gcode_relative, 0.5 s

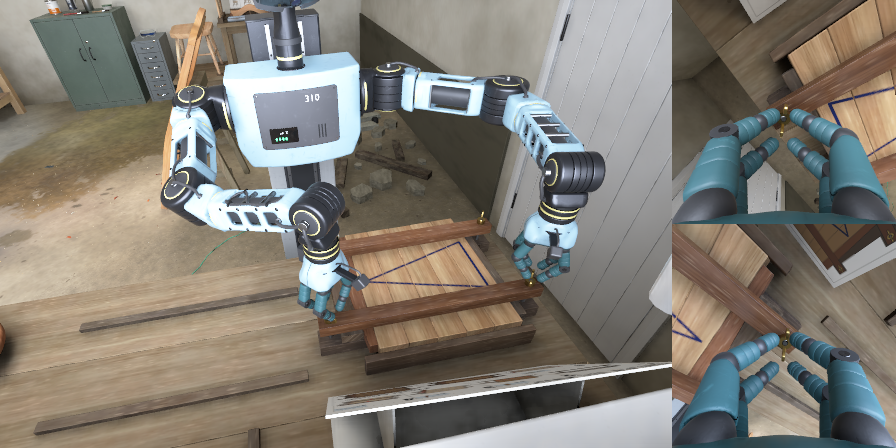R 536 -12 129, 0 0 -100, 66 -75 0, 10, tips 18 -12 130, 19 14 131, -19 11 131, -19 -14 131. L 540 406 129, 0 0 -100, -54 -84 0, 9, tips 18 14 131, 19 -12 130, -19 -13 131, -19 12 130. Base. Camera 983 -47 676, -78 11 -62, 18 98 -6

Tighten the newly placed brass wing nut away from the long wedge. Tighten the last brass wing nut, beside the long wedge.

T1 G91 G1 X-0.4 Y0.0 Z0.2 A0.3 B0.2 C57.7 S11.0
T1 M100 (thumb) 0.2 -1.2 -0.4
T1 M100 (middle) 0.0 1.1 0.7
T2 G91 G1 X-0.2 Y-0.3 Z0.8 A0.0 B0.0 C57.3 S10.4
T2 M100 (index) 0.0 -1.5 0.2
T2 M100 (ring) 0.0 1.5 0.1
